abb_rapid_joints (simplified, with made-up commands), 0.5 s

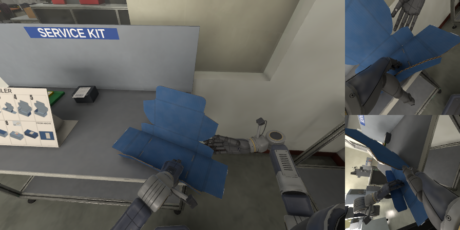R joints 69 36 -59 71 104 -104 21, 392 -205 964, -55 83 2, 72 49 -49, 29, tips 55 103 75, 27 143 97, 4 153 103, -18 145 98, -40 123 85. L joints -17 -5 -29 116 -16 -74 18, 335 -29 864, 5 -2 -100, -89 45 -5, 96, tips 15 12 123, 21 -106 124, 4 -106 126, -12 -106 122, -28 -104 103. Torso joints 612. Base. Camera 111 -5 1476, 71 -3 -71, -5 -100 0
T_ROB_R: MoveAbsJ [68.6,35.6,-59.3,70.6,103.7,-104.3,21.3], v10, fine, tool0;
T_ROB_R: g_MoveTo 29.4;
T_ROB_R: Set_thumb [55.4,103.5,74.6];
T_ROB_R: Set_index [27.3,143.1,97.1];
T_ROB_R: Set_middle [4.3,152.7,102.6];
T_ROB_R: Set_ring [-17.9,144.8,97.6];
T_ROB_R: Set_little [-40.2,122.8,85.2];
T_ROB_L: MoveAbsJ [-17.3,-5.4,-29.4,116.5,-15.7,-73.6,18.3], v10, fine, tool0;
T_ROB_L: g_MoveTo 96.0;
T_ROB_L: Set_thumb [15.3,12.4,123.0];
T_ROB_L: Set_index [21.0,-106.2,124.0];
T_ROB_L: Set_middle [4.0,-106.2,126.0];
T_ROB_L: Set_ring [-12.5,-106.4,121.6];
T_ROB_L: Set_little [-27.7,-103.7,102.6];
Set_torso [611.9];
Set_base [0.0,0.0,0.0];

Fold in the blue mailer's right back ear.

T_ROB_R: MoveAbsJ [78.2,28.7,-58.8,76.8,100.1,-101.6,33.2], v80, fine, tool0;
T_ROB_R: g_MoveTo 29.2;
T_ROB_R: Set_thumb [55.0,103.4,74.7];
T_ROB_R: Set_index [27.3,142.9,97.2];
T_ROB_R: Set_middle [4.3,153.6,102.0];
T_ROB_R: Set_ring [-17.9,144.6,97.7];
T_ROB_R: Set_little [-40.3,122.4,85.5];
T_ROB_L: MoveAbsJ [-17.0,-4.3,-29.3,114.4,-13.6,-76.2,18.1], v20, fine, tool0;
T_ROB_L: g_MoveTo 88.9;
T_ROB_L: Set_thumb [14.9,12.7,122.6];
T_ROB_L: Set_index [20.9,-106.2,124.2];
T_ROB_L: Set_middle [4.0,-93.1,128.1];
T_ROB_L: Set_ring [-12.4,-106.6,121.5];
T_ROB_L: Set_little [-27.9,-104.8,102.3];
